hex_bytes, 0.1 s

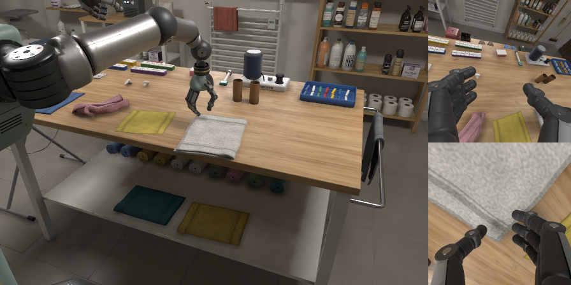R -50 560 1202, 0 100 0, -89 0 -46, 40, tips 0 -30 145, 23 28 146, 0 28 147, -23 28 147. L -407 221 1388, 49 55 68, 87 -20 -46, 76, tips 0 48 145, 23 -46 147, 0 -46 147, -23 -46 147. Camera 1466, 0 51 86, 100 1 0

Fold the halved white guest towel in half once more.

81D84A80A8057FB5C3AEC80080080080080080080080080080080080080080080080080080066B800800800800800800800800800800800800
